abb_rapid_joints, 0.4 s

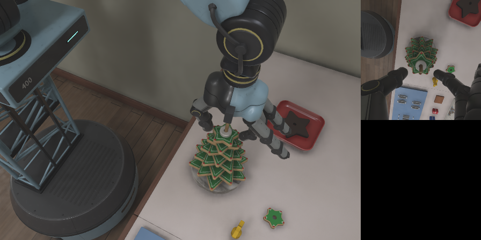R joints 6 27 5 103 0 50 -6, 701 -12 226, -1 4 -100, 100 8 -1, 58, tips 0 -42 176, 30 122 159, 0 39 178, -30 125 157. Torso joints 505. Camera 746 -380 759, -23 54 -81, 92 39 0
MoveAbsJ [6.2,27.4,5.4,103.3,-0.2,50.3,-6.1], vmax, fine, tool0;
g_MoveTo 57.6;
Set_thumb [0.0,-41.5,175.9];
Set_index [30.3,122.3,159.2];
Set_middle [0.0,39.3,177.9];
Set_ring [-30.3,125.0,156.8];
Set_torso [505.1];

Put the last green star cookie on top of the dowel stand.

MoveAbsJ [6.8,27.9,5.3,95.3,-0.2,57.9,-6.8], vmax, fine, tool0;
g_MoveTo 58.3;
Set_thumb [0.0,-42.2,175.9];
Set_index [30.3,125.1,156.4];
Set_middle [0.0,39.5,177.9];
Set_ring [-30.3,124.8,157.0];
